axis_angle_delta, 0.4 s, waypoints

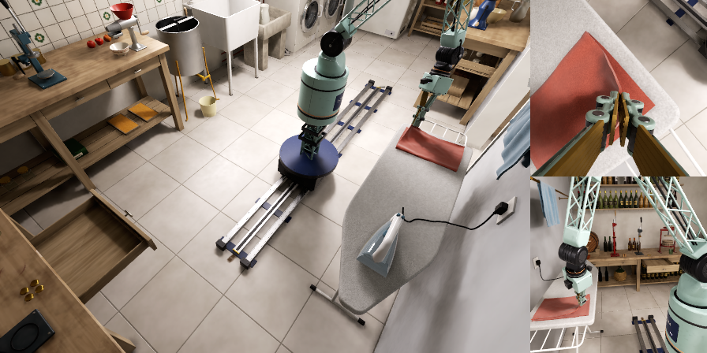R 614 -118 956, 6 -39 -92, -63 70 -34, 2. Base. Camera 631 -1543 1864, -37 53 -76, 81 59 2

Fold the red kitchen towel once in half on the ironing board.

position: -1.9 3.6 -3.5; rotation: -0.72 0.03 0.69 6.0; gripper: 0.1
base: 0.0 0.0 0.0
